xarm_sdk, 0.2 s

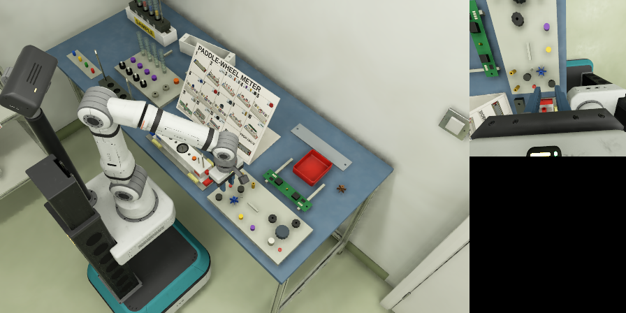R 277 -283 125, 0 0 -100, -100 0 0, 28. Base. Camera -207 -819 1356, 39 40 -83, 72 -69 0
arm.set_servo_cartesian([276.8, -282.8, 124.9, -179.8, 0.1, -90.1])
arm.set_gripper_position(214)
base.move(0.0, 0.0, 0.0)

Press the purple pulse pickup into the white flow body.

arm.set_servo_cartesian([273.0, -337.2, 105.6, -179.9, -0.4, -90.0])
base.move(0.1, 0.0, 0.0)
